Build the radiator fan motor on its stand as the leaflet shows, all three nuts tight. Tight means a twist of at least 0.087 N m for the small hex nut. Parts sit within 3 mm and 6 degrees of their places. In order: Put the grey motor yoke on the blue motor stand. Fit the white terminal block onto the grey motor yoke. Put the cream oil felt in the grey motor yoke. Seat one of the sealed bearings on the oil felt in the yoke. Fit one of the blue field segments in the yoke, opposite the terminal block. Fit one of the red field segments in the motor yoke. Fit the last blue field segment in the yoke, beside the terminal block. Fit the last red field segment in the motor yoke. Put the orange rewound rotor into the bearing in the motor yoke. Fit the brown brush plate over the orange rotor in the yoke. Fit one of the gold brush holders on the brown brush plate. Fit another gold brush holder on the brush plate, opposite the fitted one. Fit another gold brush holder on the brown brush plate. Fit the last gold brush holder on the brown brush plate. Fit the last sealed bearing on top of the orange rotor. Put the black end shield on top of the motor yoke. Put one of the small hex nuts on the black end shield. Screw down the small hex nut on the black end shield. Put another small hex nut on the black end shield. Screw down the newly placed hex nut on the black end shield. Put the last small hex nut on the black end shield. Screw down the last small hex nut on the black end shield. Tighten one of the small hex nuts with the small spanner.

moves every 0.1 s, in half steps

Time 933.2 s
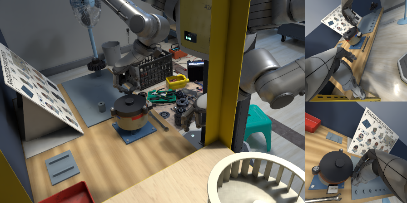C534 R474612433501600501400501495000t518541623i520561624m507549569r489547561e446517484 L536622391501600500598500478104t509510633i526388634m507388635r489457571e633531374

R500500502500534500500
R500500502500534500500
R500500502500534500500
R500500502500534500500
R500500502498532500500
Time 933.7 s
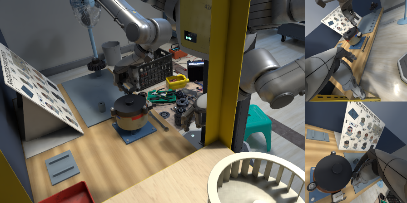C534 R474612433501600501404501528000t518541623i520561624m507549569r489547561e449520479 L536622391501600500598500478104t509510633i526388634m507388635r489457571e633531374

R500500502498532500500
R499500502500532500500
R499500502500530500500
R499500504500530500500
R501500504500530500500
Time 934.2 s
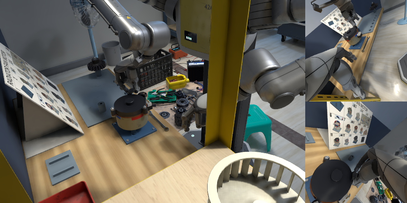C534 R474612433501600500417501555000t518541623i520560624m507549569r489547561e449523477 L536622391500600500598500478104t509510633i526388634m507388635r489457571e633531374

R500500502500528500500
R500500502500528500500
R500500502500526500500
R500500502500516500500
hold
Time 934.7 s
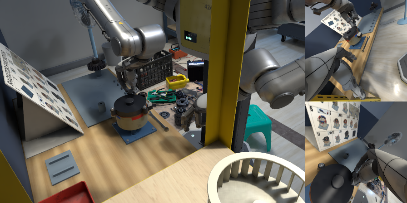C534 R474612433501600500432500573000t518541623i520561624m507549569r489547561e449526475 L536622391501600500598500478104t509510633i526388634m507388635r489457571e633531374

hold
Rt501504498i500497498
Rt500501500i500499500
Rt500499500i500501500
hold
Rt500498500i500502500
Rt500498500i500502500
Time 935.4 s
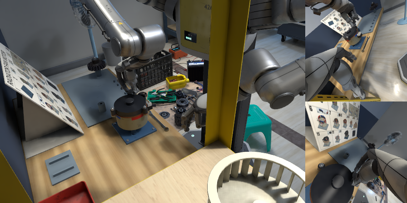C534 R474612433501600500432500573000t518540623i519562624m507549569r489547561e449526475 L536622391501600500598500478104t509510633i526388634m507388635r489457571e633531374

Rt499495500i499505500
Rt499494500i499506500m500499505r500498504
Ri499504500m500500506r500497507
Rm500500506r500497507
Rm500499506r500499506
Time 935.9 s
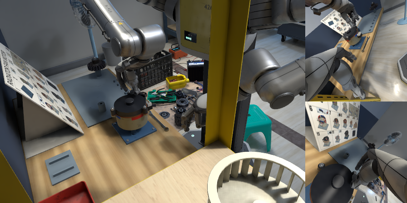C534 R474612433501600500432500573008t517534623i518568624m507549574r489543567e449526475 L536622391501600500598500478104t509510633i526388634m507388635r489457571e633531374

hold
R499498504500496500500i500500499m500499504
R499498504500484500500r500500501
R501498504500476500500r500500501
R501498504498472500500m500500501
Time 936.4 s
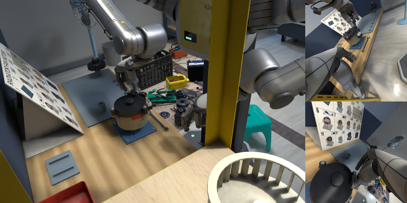C534 R474612433501600501425500566008t517534623i518568623m507547579r489543571e449525476 L535622391501600500598500478104t509510633i526388634m507388635r489457571e633531374

R499500504498472500500
R499500502500470500500
R499498502500470500500
R499498502500470500500e502486508
R501498504500468500500
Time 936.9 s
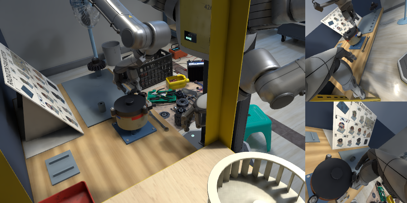C534 R474612433501600500409501542008t517534623i518568623m507547580r489543571e449522478 L535622391501600500598500478104t509510633i526388634m507388635r489457571e633531374

R501496504500466500500
R501498504500466500500
R499498504500468500500
R499498504500468500500
R500500502498466500500
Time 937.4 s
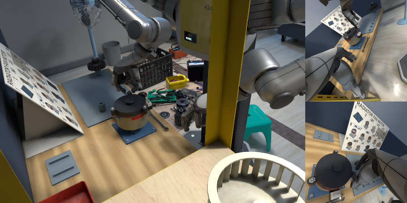C534 R474612433501600501401500511008t517534623i518568623m507547580r489543571e447519481 L535622391501600500598500478104t509510633i526388634m507388635r489457571e633531374

R500500502498466500500
R501498504500466500500
R501496504500464500500
R499496502500464498500
R499498502500466498500
